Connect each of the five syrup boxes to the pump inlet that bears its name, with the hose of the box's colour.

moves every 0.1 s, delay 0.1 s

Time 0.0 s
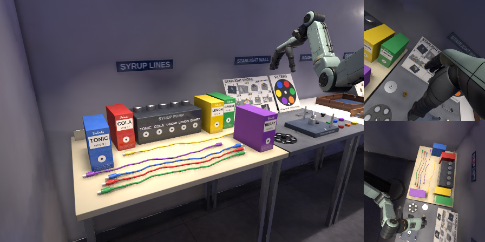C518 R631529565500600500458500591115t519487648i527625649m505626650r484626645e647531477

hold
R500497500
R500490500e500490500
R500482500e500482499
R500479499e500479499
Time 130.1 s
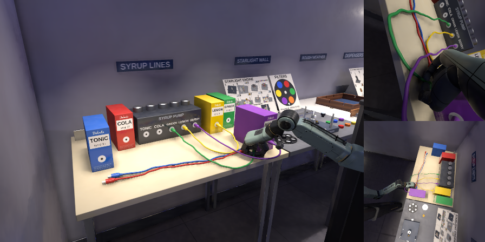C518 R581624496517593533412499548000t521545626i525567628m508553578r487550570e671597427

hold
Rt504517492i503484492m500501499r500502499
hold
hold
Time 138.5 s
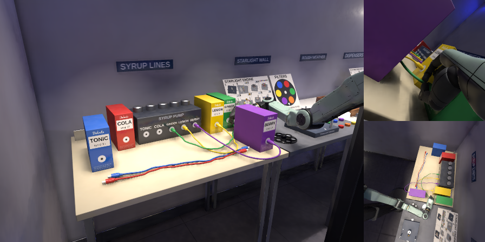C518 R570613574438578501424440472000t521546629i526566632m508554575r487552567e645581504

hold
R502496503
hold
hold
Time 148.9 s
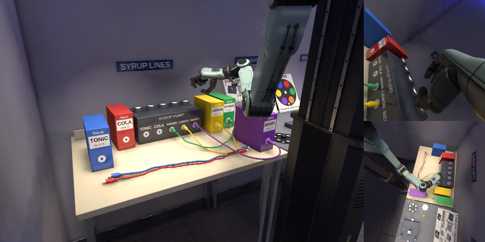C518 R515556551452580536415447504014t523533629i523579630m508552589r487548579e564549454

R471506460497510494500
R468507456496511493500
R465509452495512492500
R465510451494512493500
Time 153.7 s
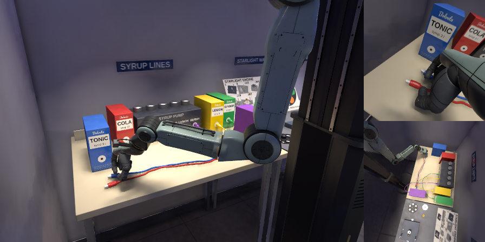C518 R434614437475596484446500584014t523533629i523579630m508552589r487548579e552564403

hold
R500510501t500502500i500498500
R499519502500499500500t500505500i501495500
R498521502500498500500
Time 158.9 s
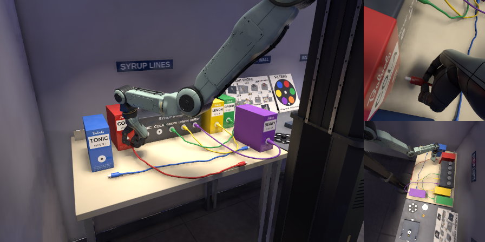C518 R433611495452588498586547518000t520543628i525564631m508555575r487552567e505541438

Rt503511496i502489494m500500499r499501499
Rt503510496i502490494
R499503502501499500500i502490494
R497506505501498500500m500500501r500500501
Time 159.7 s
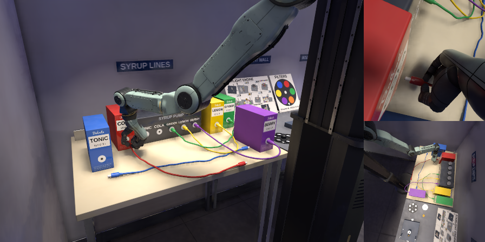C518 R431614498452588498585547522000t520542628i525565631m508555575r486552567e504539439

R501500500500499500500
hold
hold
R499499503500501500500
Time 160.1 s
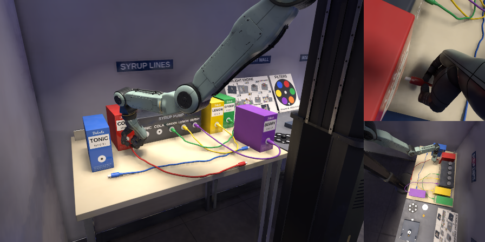C518 R431614498452588498585547522000t520542628i525565631m508555575r486552567e504539439

R498498505
R498498505
R498499504
R497499503
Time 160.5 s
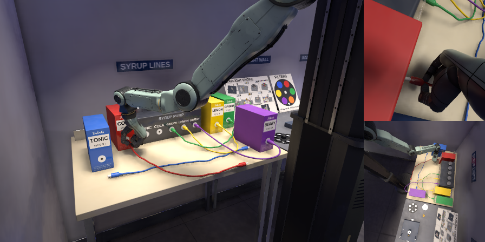C518 R431613500452588498585547522000t520542628i525565631m508555575r486552567e503537441

R497500503
R498500502
hold
R500499501t503511495i502489493m500499500r500499500
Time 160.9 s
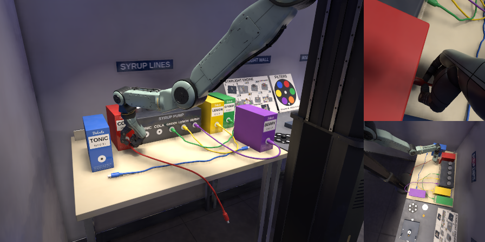C518 R430613501452588498585547522000t520542628i525565631m508555575r486552567e501535442

Rt504513494i503487492
Rt504515493i503485491
Rt505517491i504483489
Rt505519490i504482488
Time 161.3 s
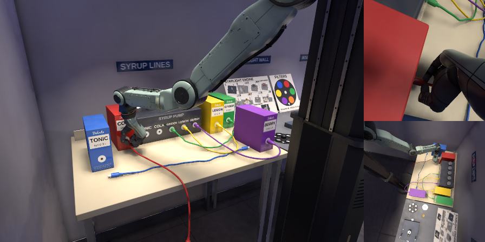C518 R430613501452588498585547522000t520543628i525564631m508554575r486552567e501535442

Rt505521489i504480487
hold
hold
hold
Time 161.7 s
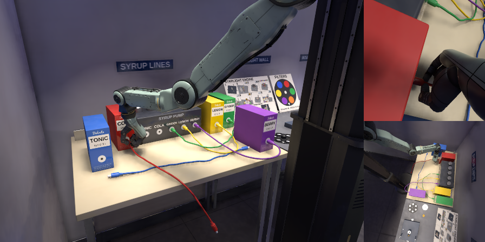C518 R430613501452588498585547522000t520543628i525564631m508554575r486552567e501535442

hold
hold
hold
hold
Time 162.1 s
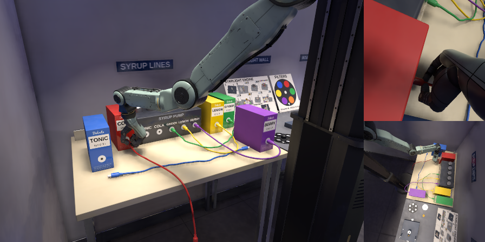C518 R430613501452588498585547522000t520543628i525564631m508554575r486552567e501535442

hold
hold
hold
hold
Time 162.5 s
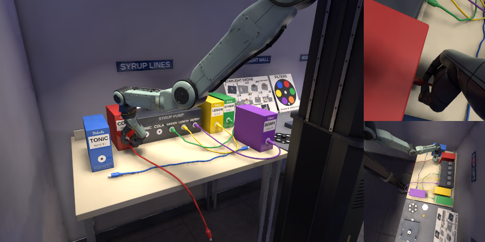C518 R430613501452588498585547522000t520543628i525564631m508554575r486552567e501535442

hold
hold
hold
hold
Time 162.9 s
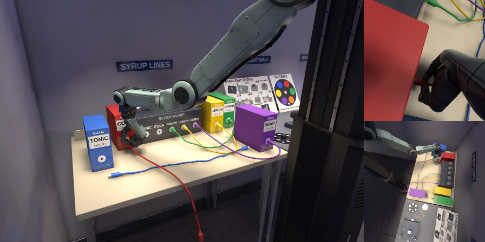C518 R430613501452588498585547522000t520543628i525564631m508554575r486552567e501535442

hold
hold
hold
hold
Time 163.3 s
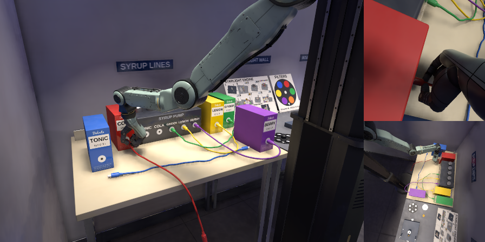C518 R430613501452588498585547522000t520543628i525564631m508554575r486552567e501535442

hold
R499498500506504501500
R499497500512508502500
R500498500509506501500
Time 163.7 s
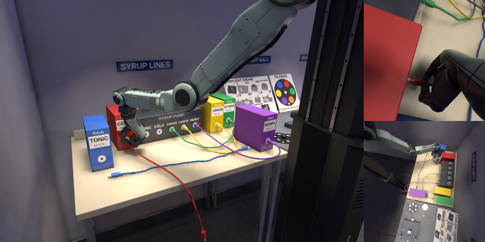C518 R430613501451587506586547521000t520543628i525564631m508554575r486552567e502537440

Rt505517491i503483489
hold
Rt506519490i504481488
Rt506521489i504480486
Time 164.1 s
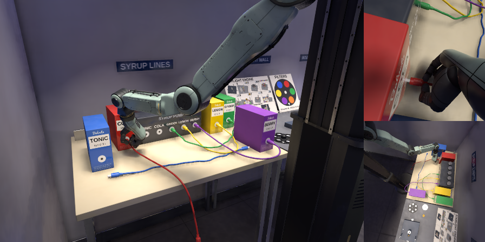C518 R430613502451586512586546520000t519543628i526564631m508554575r486552567e503539437

R499499500
hold
hold
hold
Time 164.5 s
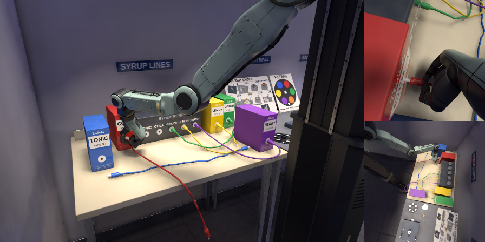C518 R430613502451586512586546520000t519544628i525564631m508554575r486552567e503539438

hold
hold
hold
hold
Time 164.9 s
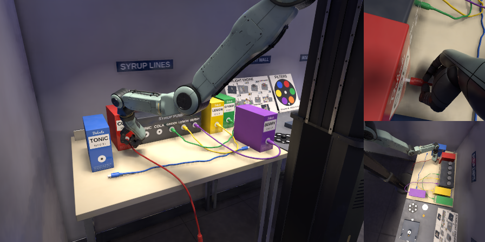C518 R430613502451586512586546520000t519544628i525564631m508554575r486552567e503539437

hold
hold
hold
hold
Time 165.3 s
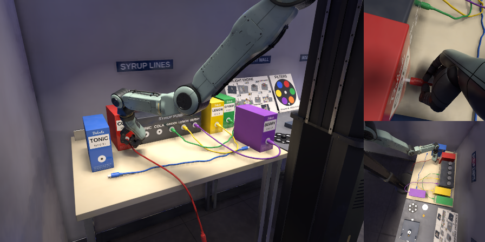C518 R430613502451586512586546520000t519544628i525564631m508554575r486552567e503539437

hold
hold
hold
hold
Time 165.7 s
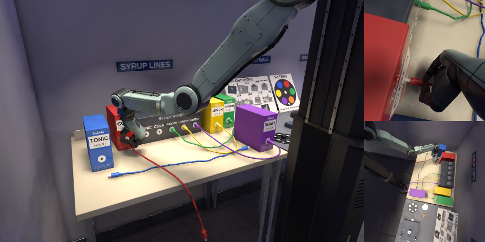C518 R430613502451586512586546520000t519544628i525564631m508554575r486552567e503539437

hold
hold
hold
hold
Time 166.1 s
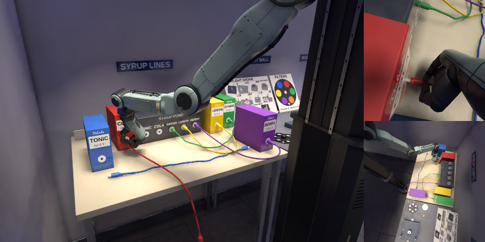C518 R430613502451586512586546520000t519544628i525564631m508554575r486552567e503539437

hold
hold
hold
hold
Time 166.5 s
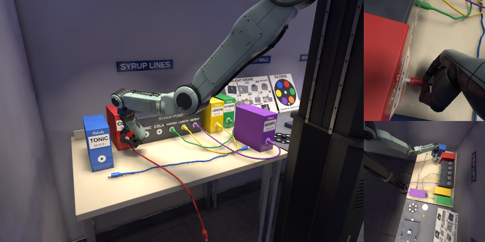C518 R430613502451586512586546520000t519544628i525564631m508554575r486552567e503539437

hold
hold
hold
hold
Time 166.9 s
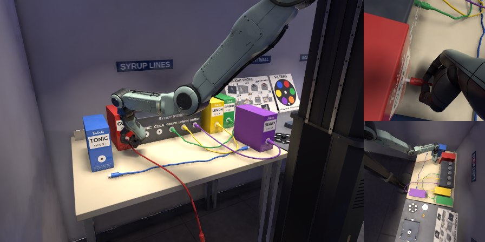C518 R430613502451586512586546520000t519544628i525564631m508554575r486552567e503539437

hold
R500499501
R499499502
R498499504
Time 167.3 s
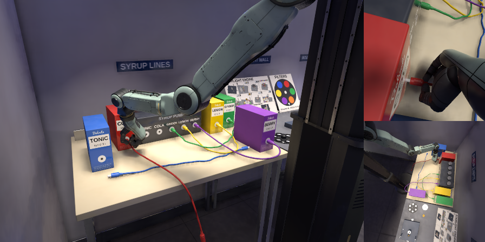C518 R430613502451586512586546520000t519544628i525564631m508554575r486552567e503539438

R497499505
R497498505
R497497506
R496497507501500501500
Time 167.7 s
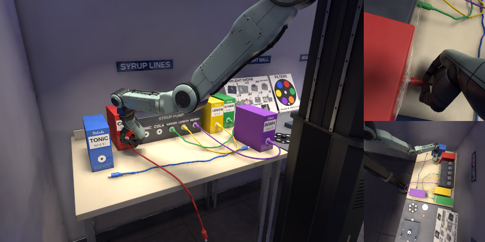C518 R429613503451586512586546520000t518544628i525565631m508554575r486552567e502538439

R495497508
R495497508
hold
R499498502
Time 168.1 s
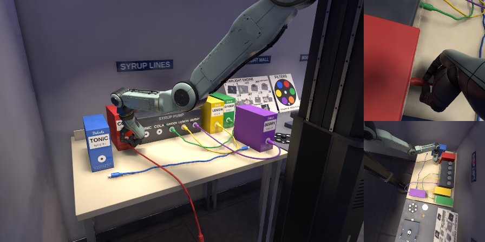C518 R428612504451586512586546520000t518544628i525565631m508554575r486552567e501536440

R500499499
R501500498
R502500497
hold
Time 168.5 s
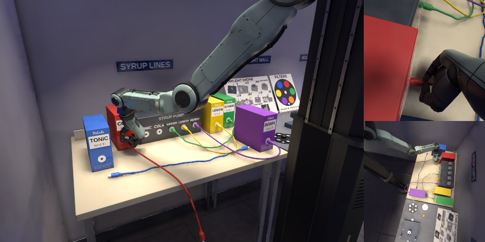C518 R429612504450586512586547520000t518544628i525564631m508554575r486552567e502538439

hold
hold
hold
hold
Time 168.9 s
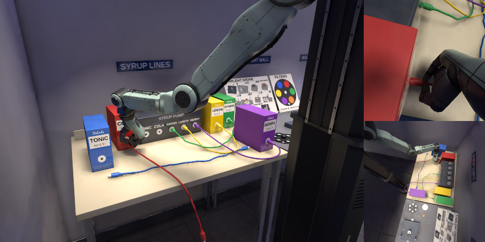C518 R429612504450586512586547521000t519544629i525564631m508554575r486552567e502538439

hold
hold
hold
hold
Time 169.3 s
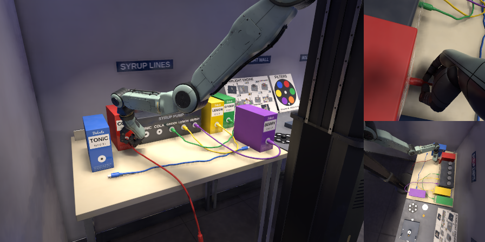C518 R429612504450586512586547521000t519544629i525564631m508554575r486552567e502538439

hold
hold
hold
hold
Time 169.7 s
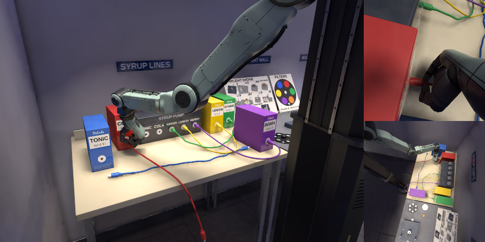C518 R429612504450586512586547521000t519544629i525564631m508554575r486552567e502538439

hold
hold
hold
hold
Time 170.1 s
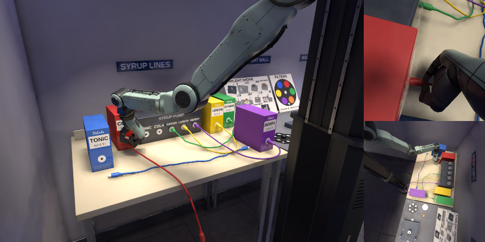C518 R429612504450586512586547521000t519544629i525564631m508554575r486552567e502538439

hold
hold
hold
hold
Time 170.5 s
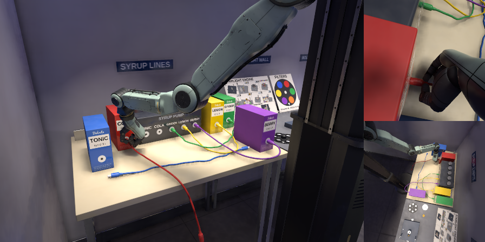C518 R429612504450586512586547521000t519544629i525564631m508554575r486552567e502538439

hold
hold
hold
hold
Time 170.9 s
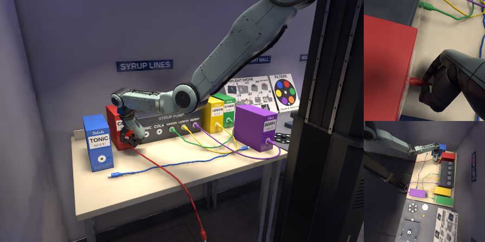C518 R429612504450586512586547521000t519544629i525564631m508554575r486552567e502538439

hold
hold
hold
hold
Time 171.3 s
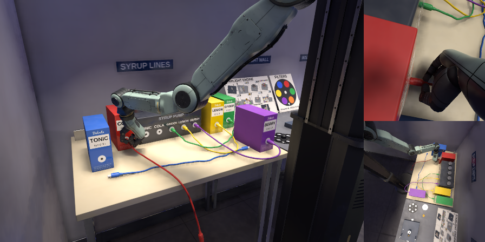C518 R429612504450586512586547521000t519544629i525564631m508554575r486552567e502538439

hold
hold
hold
hold
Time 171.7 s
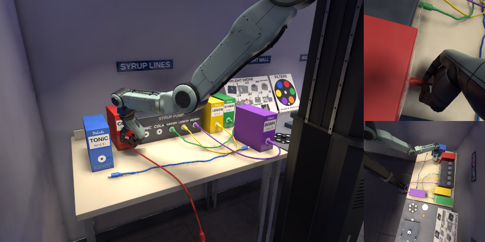C518 R429612504450586512586547521000t519544629i525564631m508554575r486552567e502538439

hold
hold
hold
hold
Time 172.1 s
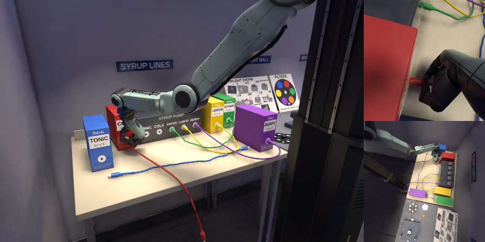C518 R429612504450586512586547521000t519544629i525564631m508554575r486552567e502538439

hold
hold
hold
hold
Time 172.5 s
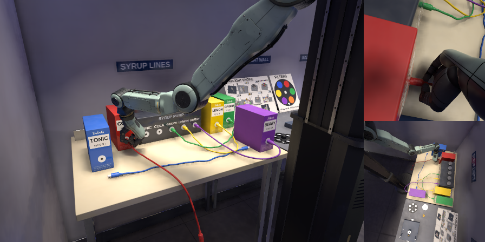C518 R429612504450586512586547521000t519544629i525564631m508554575r486552567e502538439

hold
hold
hold
hold
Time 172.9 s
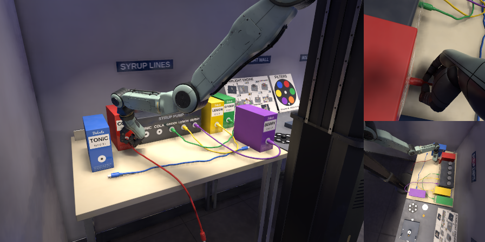C518 R429612504450586512586547521000t519544629i525564631m508554575r486552567e502538439

hold
hold
hold
hold
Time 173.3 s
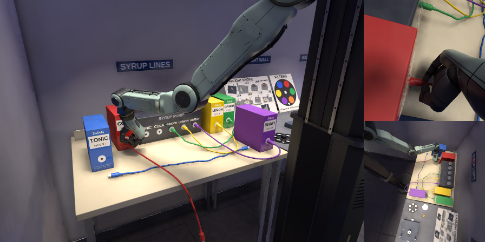C518 R429612504450586512586547521000t519544629i525564631m508554575r486552567e502538439

hold
hold
hold
hold
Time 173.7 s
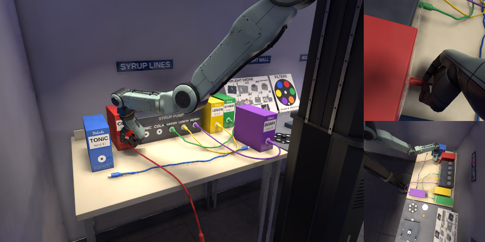C518 R429612504450586512586547521000t519544629i525564631m508554575r486552567e502538439

hold
hold
hold
hold
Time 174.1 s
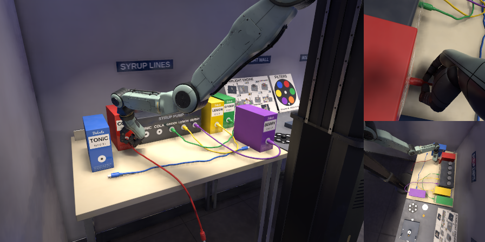C518 R429612504450586512586547521000t519544629i525564631m508554575r486552567e502538439

hold
hold
hold
hold
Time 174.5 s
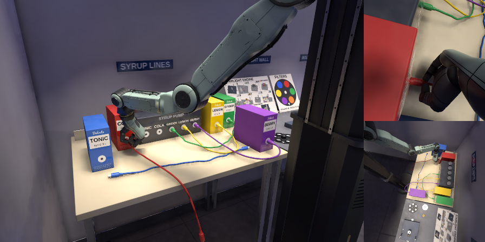C518 R429612504450586512586547521000t519544629i525564631m508554575r486552567e502538439

hold
hold
hold
hold
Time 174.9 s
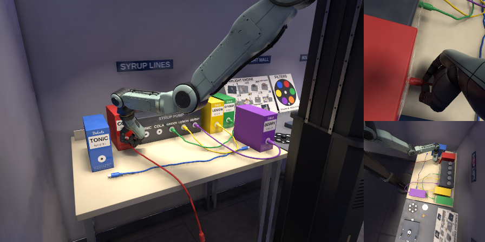C518 R429612504450586512586547521000t519544629i525564631m508554575r486552567e502538439

hold
hold
hold
hold
